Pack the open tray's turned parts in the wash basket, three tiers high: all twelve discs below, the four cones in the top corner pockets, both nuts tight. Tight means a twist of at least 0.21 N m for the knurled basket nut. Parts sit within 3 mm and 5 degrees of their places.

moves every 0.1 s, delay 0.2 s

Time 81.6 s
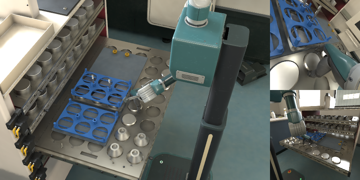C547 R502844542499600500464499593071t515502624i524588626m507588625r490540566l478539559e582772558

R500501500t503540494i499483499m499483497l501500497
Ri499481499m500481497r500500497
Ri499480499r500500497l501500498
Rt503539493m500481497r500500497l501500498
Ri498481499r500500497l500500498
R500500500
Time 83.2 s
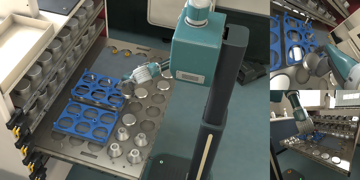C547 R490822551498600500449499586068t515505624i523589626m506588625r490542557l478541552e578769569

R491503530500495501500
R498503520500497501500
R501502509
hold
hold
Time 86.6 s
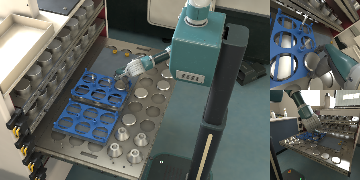C547 R483830567498600500441499581085t515496624i524597626m506597625r490540565l478539558e575764578

R504483500500501500500
R519486505500504500500e514491510
R535493508500507500500e525488511
R546503506500511500500e533489504
R548511499500513500500e533492496
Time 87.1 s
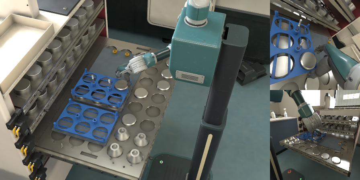C547 R488825569498600500444499583085t515496624i524597626m506597625r490540566l478539560e577763580

R542518492501512500500
R533522486501510500500
R520521487500507499500
R510518491500504499500
R503510496
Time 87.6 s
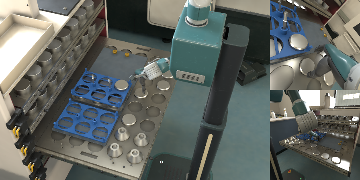C547 R509833566498600501461499592085t515496624i524597626m506597625r490540566l478539560e592760577

R501504498
hold
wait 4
R499499500
hold
R499500500
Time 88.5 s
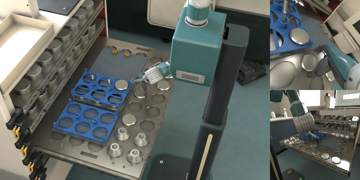C547 R510836565499600501463499593085t515496624i524597626m506597625r490540566l478539560e593762574

hold
hold
R500506499
R501513499500501500500
R501516499
R500515499t500502500i500498500m500498500
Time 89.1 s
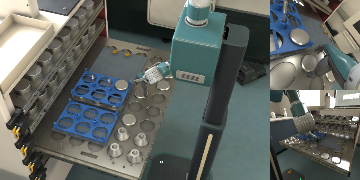C547 R510837565499600501463499593085t515496624i524597626m506597625r490540566l478539560e592762574

R500511499t500506501m500497500l501500499
R500507499t500502500i500499500m500499500l501500500
R500503499t500506501i500498500m500497500
Rt500499500i500500499m500501500
R501501499t500498500
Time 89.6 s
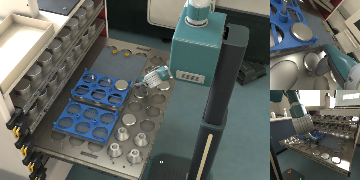C547 R510844565499600501464499593080t515500625i524595626m506594625r490540566l479539559e591764571

Rt501503499i500496500m500495500
Rt500509500i500493501m500489500
Rt500510500
Rt500505500i500499500m500495500
Rt501513500i499494500m500495499r500500499l500500499
Rt501527498i499487500m500489498r500500497l500500497
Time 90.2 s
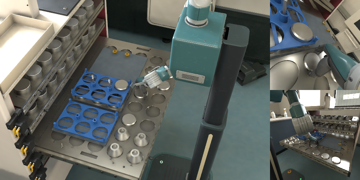C547 R510844565499600501464499593072t515503624i524590626m506588625r490540566l479539560e591764571

Rt502539495i499481499m500483497
Rr500500497l501500497
Rt503539494i499480499m500482497r500500497l501501498
Rl501501498
R500502500r500500497l500500498
hold
R500496500r500501497l500500498e500498505
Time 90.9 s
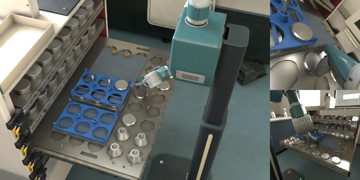C547 R510844565499600500464500593068t515505625i524588626m506587625r490540561l479540555e591764571

R500487499501499500500e502495509
R499475493501495500500
R498468482500489500500m499482497r499501499l500501499
R495467475500484500500
R491470473500481500500
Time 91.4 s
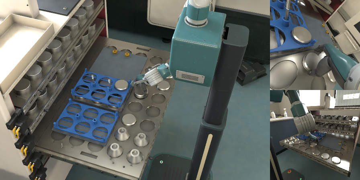C547 R510837563499600501460499592068t515505625i524589626m507587625r491541558l479540553e592763574

R486475474500480500500r500501499l500501499
R481479476500480500500
R477482479500480500500e483499511
R473483481500480501500e479499512
R467485484500481501500e474501511
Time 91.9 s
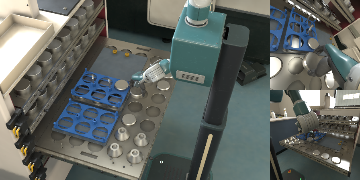C547 R503824551499600500431499573068t515505625i524589626m506587625r490542556l478542551e590761578

R460487487500481500500
R455492491500485500500
R454499497
R463506499499498500500
R479512500
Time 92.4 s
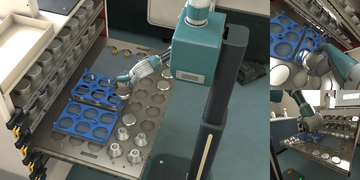C547 R484819544498600501412498548068t515505625i524589626m506587625r490542556l478542551e576762582

R493512500
R500507500500500501500
hold
hold
hold
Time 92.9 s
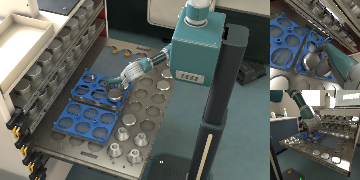C547 R475823545498600500412499548068t515505625i524589626m506587625r490542556l478542551e568765579

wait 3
R501498498
hold
hold
R501499499
hold
R501500500
R500504500
R499509500
R499511499e498500500
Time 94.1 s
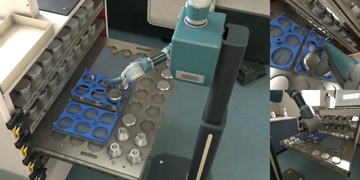C547 R476824545498600500412498548068t515505625i524589626m506587625r490542556l478542551e568765579

R500511500
R500508500
R501506499t502529497i498485499m500486498r500501499
Rt501510500i499495500m500495500r500501500
R501501499t500499500i500501500m500501500r500499500
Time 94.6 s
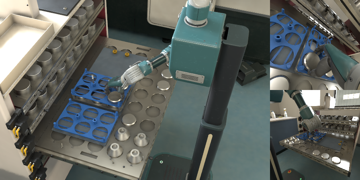C547 R475829545498600500412498548068t515505625i524589626m506587625r490542556l478542551e568766578

Rt500499500i501501500m500501500r500499500
Rt500499500i501502500m500502500
Rt500499500i500502500m500502500
Rt500495500i500506500m500506500r500500502l500499501
Rt500494500i499506500m500507500r500499504
Rt500496500i500504500r499501505l501498505
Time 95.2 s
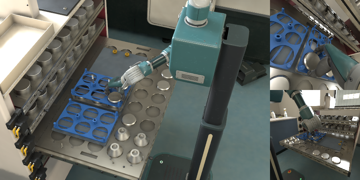C547 R475830545498600500412498548075t515501624i524592625m506590625r490542556l478542551e568766578

Rr500499506l501499504
hold
Rr500498503l500500502
Ri499500500r500500502
Rr500500502l500500502
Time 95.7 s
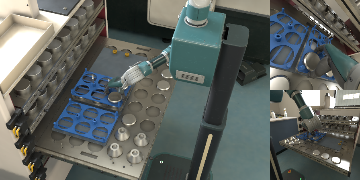C547 R475830545498600500412498548086t515496624i524597625m506597625r490540564l479540557e568766578

R500498499l500500502
R500489499
R500477499500502500500
R501463499500504500500l501500501
R502453500500506500500e497496506
R506447503500508500500e497495508
R510446508501510500500e499495508
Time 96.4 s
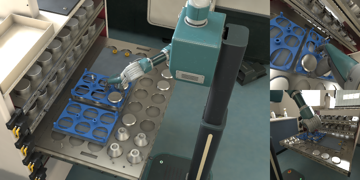C547 R475821545498600500413498550086t515496624i523597625m506597625r490540566l478539559e568765579

R519452517501511500500e507492512
R527460525500511499500
R535471533500512499500
R539481536500512500500
R542490538500513500500
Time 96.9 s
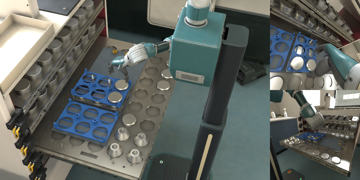C547 R482796552498600500423498564086t515496624i523597625m506597625r490540566l479540559e570761584

R542496539500514499500e541461525
R541500539501514499500e539456525
R541503539501514499500e536451524
R541506538500514500500
R541509539500514500500
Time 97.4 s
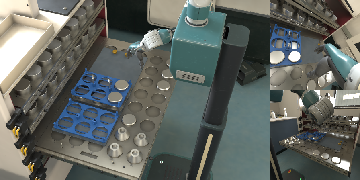C547 R503791573498600500441499580086t515496624i523597625m506597625r490540566l479540559e591744596

R540512538501514499500
R539514537501514499500
R538516537500514500500
R539519537500513500500e529482486
R539522536500513499500e541505468
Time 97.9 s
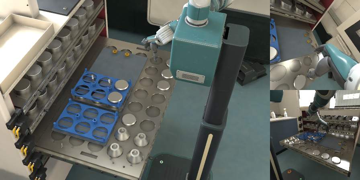C547 R525797593499600500463499593086t515496624i523597625m506597625r490540566l479540559e604719604

R539525536501513499500e543522456
R537529534501513499500e537531451
R535532533501512500500e525536451
R531537530501512500500e513535460
R527542526501511500500e501530475
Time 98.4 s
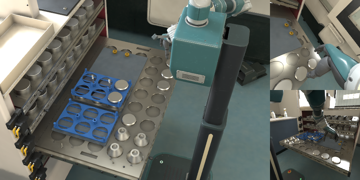C547 R545809612499600500485500599086t515496624i523597625m506597625r490540566l479540559e622721588

R520544520500509500500
R514543514500507500500
R508535508501506499500
R503524502501504499500
R500512500
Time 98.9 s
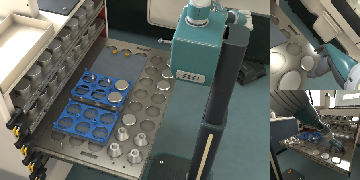C547 R558830625499600500503500600086t515496624i523597625m506597625r490540566l479540559e623736575

hold
hold
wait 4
R498500500
hold
hold
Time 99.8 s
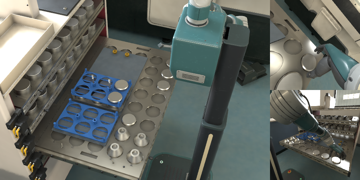C547 R559837626500600500506500600086t515496624i523597625m506597625r490540566l479540559e621742573

hold
R500506500e497502503
R500512500e494506502
R499515500
R499514500t500502500i500498500m500498500
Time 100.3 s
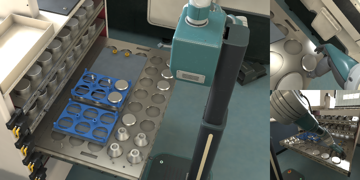C547 R558838626500600500506500600086t515496624i523597625m506597625r490540566l479540559e620742574

R499511499t500506501i500497501m500497500
R500507499t500502500i500498500m500498500
Rt500506501i500497500m500497500
Rt500512501i500494500m500494500r500500497l500500497
Rt501517501i500492501m500492500
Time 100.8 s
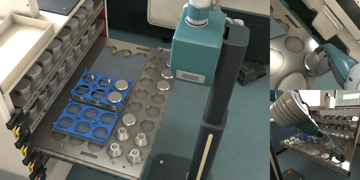C547 R558844626500600500506500600080t515500625i523595626m506594625r490540566l479540559e617746573

R500502500t501529498i500487500m500487499r500500497
R500502501500500500500t502535495i499484500m500485498r500500497l500500498
Rt502535495r500500497l501501498
R500502500t502536494i499483499m500484498r500500497l501501498
Rr500500497l500501498
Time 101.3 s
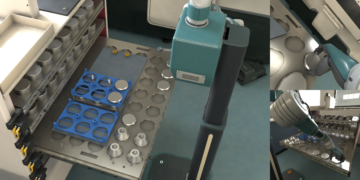C547 R558844626500600500506500600069t515505625i524589626m506589625r490540562l479540556e617746573

R500500500l500500498
R500492499
R497482498r500501498l500501498
R486472493500497500500e506486509
R475468486500494500500e502488511
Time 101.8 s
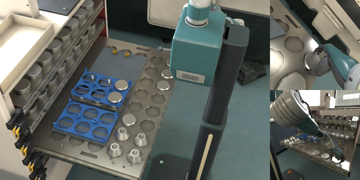C547 R558843626500600500506500600068t515506625i524590626m506589625r490540558l479541553e618745573

R464469480501492500500i498482499m500483497r499501499e497494511
R458473477500491500500e491501510
R454478475500490500500e486506511
R453482475500489500500t503535494r500502499e482510510
R453485474500488500500e479512510
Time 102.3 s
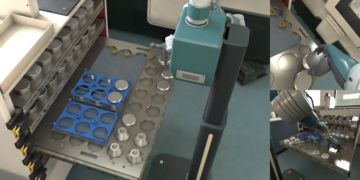C547 R543828618500600500494500600068t515506625i524590626m506589625r490541556l478542551e618742577

R452487474500488500500e477513509
R452489474500487501500e474515508
R452491474500487501500e472517506
R452492473500487500500e470518504
R452493473500487500500e468518502
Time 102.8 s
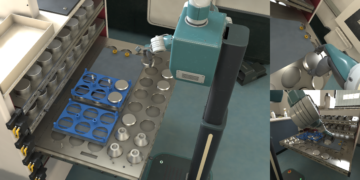C547 R518822605499600501473499596068t515506625i524590626m506589625r490543556l478542551e607749581

R452495474500487501500e466518500
R452497474500488501500e465517498
R452497473500488501500
R452498473500488500500
R452501473500489500500
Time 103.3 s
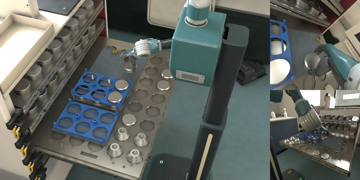C547 R492819592499600501452499588068t516506625i524590626m506589625r490543556l478542551e589759581

R453502474500490501500
R456504475500491501500
R462505478500493501500
R472506484500495501500
R482506489500497501500
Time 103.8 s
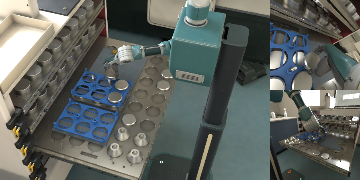C547 R468821579499600501437499577068t516506625i524590626m506589625r490543556l478542551e569767576

R492504495
R498501497t501535494
R501498499500500500500
R501498499
hold
